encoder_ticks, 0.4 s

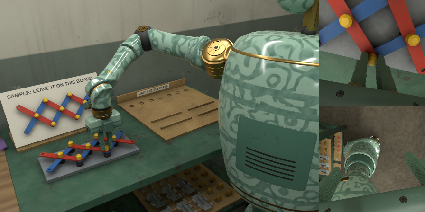R joints 137 51 -96 123 -96 120 -148, 344 -201 332, 0 0 -100, 0 -100 0, 110. L joints 135 78 76 109 -67 -79 -98, -175 542 55, 0 0 -100, 93 -37 0, 15. Torso joints 321. Base. Camera -804 -140 628, 74 53 -42, 57 -82 -3
3609,2628,957,3450,951,3414,367,110,3580,2941,2910,3291,1285,1151,928,15,321,0,0,2048

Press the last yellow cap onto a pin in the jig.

3609,2628,957,3450,951,3414,366,110,3577,2937,2905,3296,1285,1142,931,67,321,0,0,2048
